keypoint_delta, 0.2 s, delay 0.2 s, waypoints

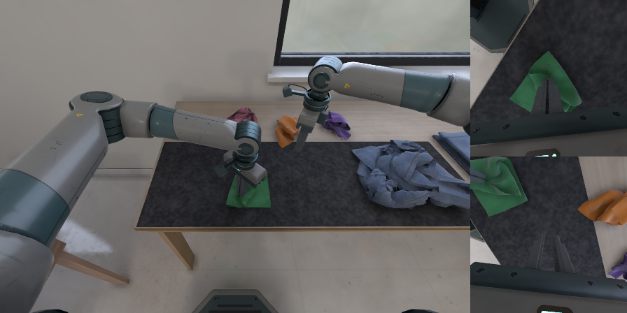R 228 496 482, 0 100 0, 49 0 87, 20. L 22 598 356, -3 100 1, -73 -2 68, 2. Base. Head 0 49. Camera 628, 0 76 66, 100 0 0

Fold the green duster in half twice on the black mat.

R499500500 L522484493488498497485500508 B500500500
